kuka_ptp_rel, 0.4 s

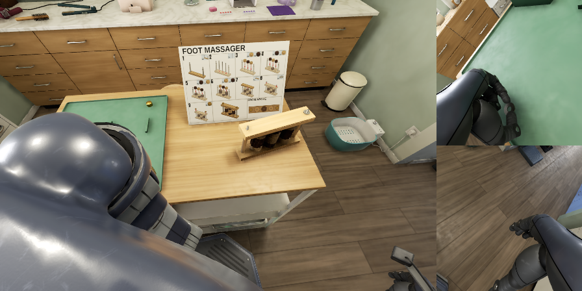R joints 35 -10 0 136 0 -100 0, 276 -329 888, -17 12 -98, 80 -56 -21, 96, tips 15 -12 123, 21 106 124, 4 106 125, -13 107 122, -28 104 102. L joints 90 -7 8 126 -3 -83 6, 34 517 878, 0 0 -100, 26 -97 0, 7, tips 18 -30 107, 18 -61 109, 6 -43 70, -10 -41 62, -22 -40 56. Torso joints 596. Base. Head 33 56. Camera 91 40 1446, 47 31 -82, 55 -83 0

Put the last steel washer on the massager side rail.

L: PTP_REL {A1 -2.32, A2 9.77, A3 -0.92, A4 0.23, A5 4.66, A6 -9.64, A7 -8.90}
L: GRIP(3.6)
